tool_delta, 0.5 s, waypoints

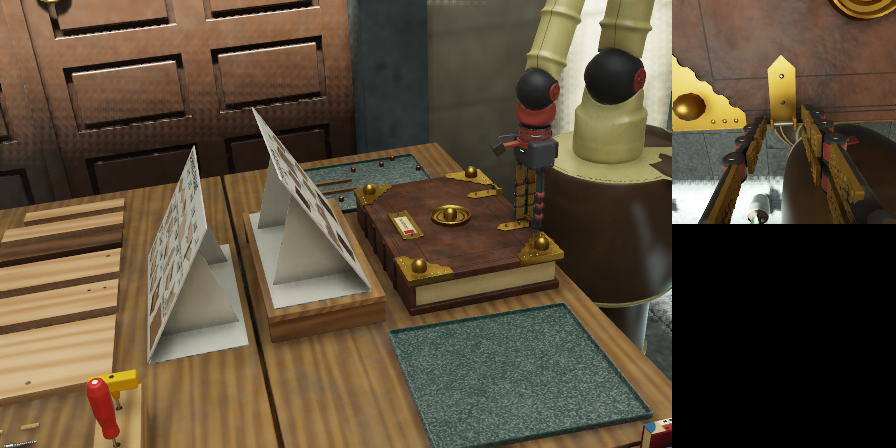R 363 751 1429, 0 100 0, -22 0 98, 42. Base. Camera 1720, -3 46 89, 100 7 0

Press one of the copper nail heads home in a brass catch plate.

R530542452500501510500 B500500500
